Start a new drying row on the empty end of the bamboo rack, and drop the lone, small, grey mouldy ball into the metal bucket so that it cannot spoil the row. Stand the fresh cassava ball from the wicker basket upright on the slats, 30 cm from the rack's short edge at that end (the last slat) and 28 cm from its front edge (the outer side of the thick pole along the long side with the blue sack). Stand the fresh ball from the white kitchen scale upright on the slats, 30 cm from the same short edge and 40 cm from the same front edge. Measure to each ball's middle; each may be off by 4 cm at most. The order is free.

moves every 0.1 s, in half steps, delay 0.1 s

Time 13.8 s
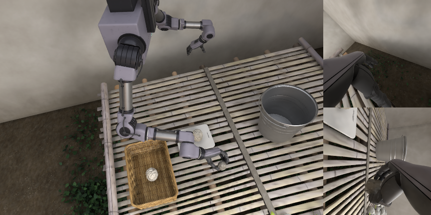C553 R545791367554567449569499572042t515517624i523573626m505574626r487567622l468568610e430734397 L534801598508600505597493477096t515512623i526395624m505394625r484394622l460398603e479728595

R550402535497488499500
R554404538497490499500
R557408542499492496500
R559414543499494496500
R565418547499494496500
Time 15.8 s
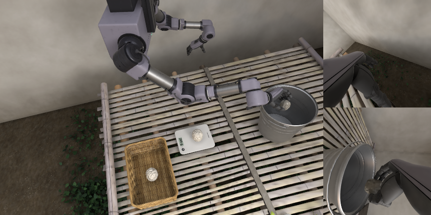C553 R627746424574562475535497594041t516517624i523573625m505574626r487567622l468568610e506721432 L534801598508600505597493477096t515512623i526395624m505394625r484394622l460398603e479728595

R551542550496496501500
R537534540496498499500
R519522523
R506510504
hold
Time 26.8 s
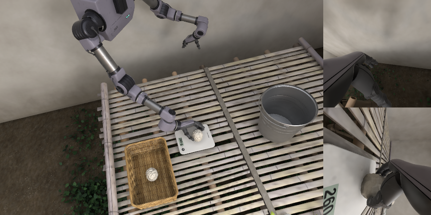C553 R518812424560564452563499578065t515508625i524588625m505587625r486587622l464587610e421734467 L527801615509600502583493444096t515512623i526395624m505394625r484394622l460398603e475728630

Rt500508500i500499500m500501500
Rt501514499i500497500m500499499
Rt501517498i500493500m500497499
Rm500495499
Ri499490500m500493500r500499500l500499500
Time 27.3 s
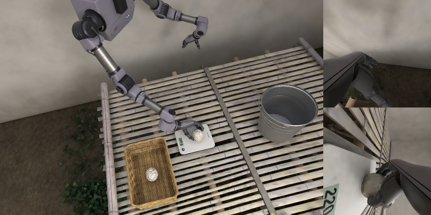C553 R517812424560564452563499578062t515511624i524589625m505588625r486583622l464583609e421734467 L527801615509600502583493444096t515512623i526395624m505394625r484394622l460398603e475728630

Rt500513499
R500498500
R500488500499498498500m500494499
R498476501499496498500
R494462502501496496500
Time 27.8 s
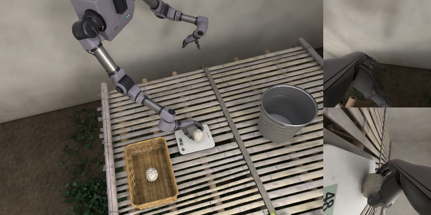C553 R517811424561564452562499578061t515511624i524587625m505587625r486582622l465582609e421734467 L527801615509600502583493444096t515512623i526395624m505394625r484394622l460398603e475728630

R491454510501494496500
R479448520501492496500
R470446530499492496500
R462456537499492498500
R463468539500494500500
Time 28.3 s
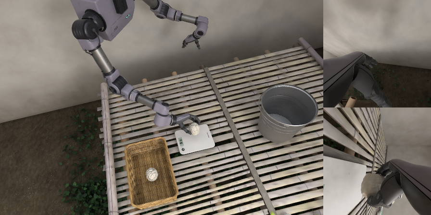C553 R512798429565562456557497582061t515511624i524587625m505587625r486582622l465582609e408740473 L527801615509600502583493444096t515512623i526395624m505394625r484394622l460398603e475728630

R477482525500496500500
hold
hold
hold
hold
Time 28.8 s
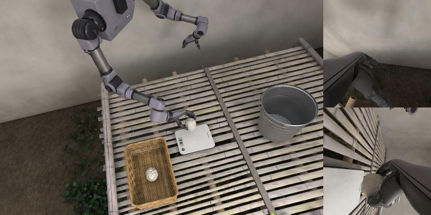C553 R508795433566562458555497583061t515511624i524587625m505587625r486582622l465582609e401742478 L527801615509600502583493444096t515512623i526395624m505394625r484394622l460398603e475728630

hold
R474492524500496500500
R448484550500492500500
R429488569499490503500
R426492574499490503500
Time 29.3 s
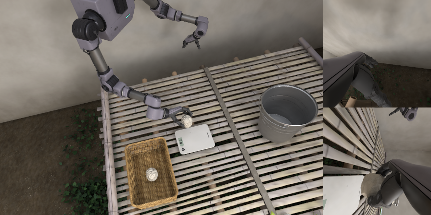C553 R501793440568562461552498585061t515511624i524587625m505587625r486582622l465582609e395744481 L527801615509600502583493444096t515512623i526395624m505394625r484394622l460398603e475728630

R428498574500490500500
R424504573500490500500
R424510573500490500500
R428516572500488500500
R428522572500488500500
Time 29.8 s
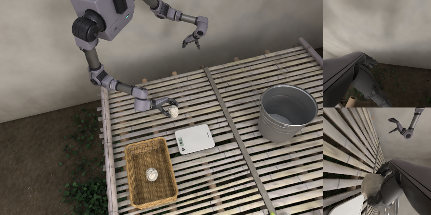C553 R481794460570563466544499590061t515511624i524587625m505587625r486582622l465582609e375744496 L527801615509600502583493444096t515512623i526395624m505394625r484394622l460398603e475728630

R429528569500488500500
R431536569500488500500
R437542562501490502500
R451548549501492502500
R461552539501492502500
